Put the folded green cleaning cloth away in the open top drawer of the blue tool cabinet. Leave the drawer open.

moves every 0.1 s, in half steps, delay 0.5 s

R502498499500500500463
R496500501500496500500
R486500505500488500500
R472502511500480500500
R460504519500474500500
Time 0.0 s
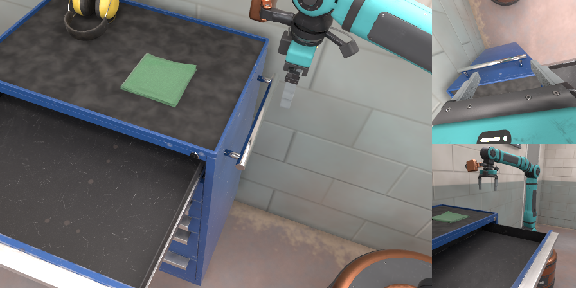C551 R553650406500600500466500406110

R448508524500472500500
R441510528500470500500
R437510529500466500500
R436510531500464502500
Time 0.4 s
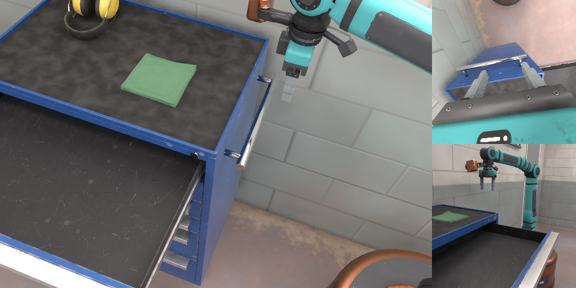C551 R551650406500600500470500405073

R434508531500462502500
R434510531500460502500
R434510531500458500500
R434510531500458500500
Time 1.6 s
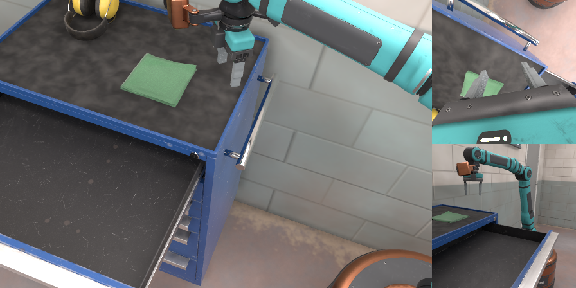C551 R518656422500600500537500407073

R434512531500458500500
R434514531500460500500
R437518529500462500500
R437520527500464500500
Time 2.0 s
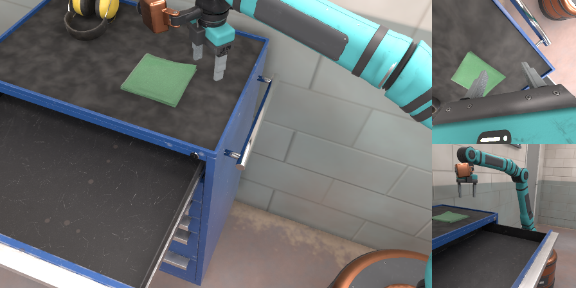C551 R506658428500600500561500421073

R439526528500466500500
R441532528500468500500
R448538524500470502500
R458540518500474502500
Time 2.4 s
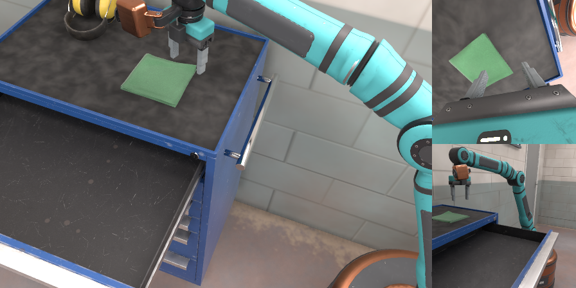C551 R494661434500600500579500439073

R472540511500480500500
R484536506500488500500
R493524502502494500500
hold
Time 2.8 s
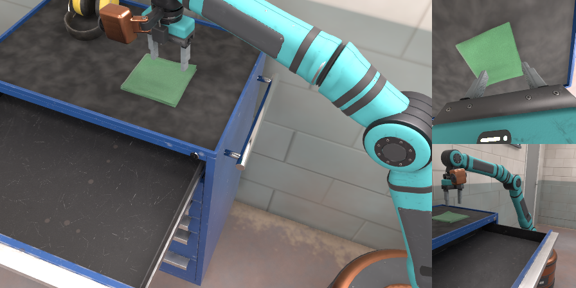C551 R482667439500600500591500459073

R500502498
R500498498500500500500
hold
hold
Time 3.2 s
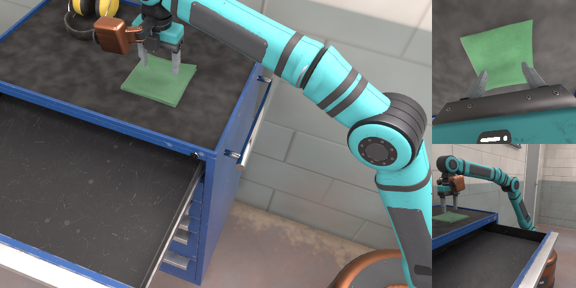C551 R478673441500600499595500468073

R503500497
R503504497
R503508495
R503510495
